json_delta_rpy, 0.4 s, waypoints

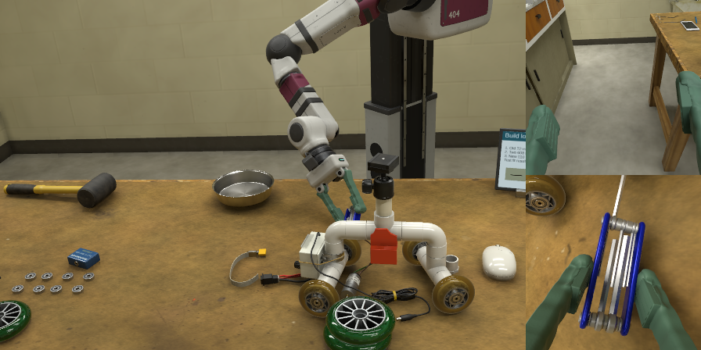R 270 -541 43, 76 -9 -65, -62 -40 -67, 36. L 436 475 228, 71 -68 -22, -64 -74 21, 100. Camera 1127 -1280 669, -77 48 -42, 56 82 -9

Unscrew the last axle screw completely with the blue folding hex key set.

{"right": {"position": {"x": 2.7, "y": 0.4, "z": 4.0}, "rotation": {"roll": -6.5, "pitch": 9.7, "yaw": -1.2}, "grip": 0.00}, "left": {"position": {"x": 0.1, "y": 0.1, "z": 0.0}}}
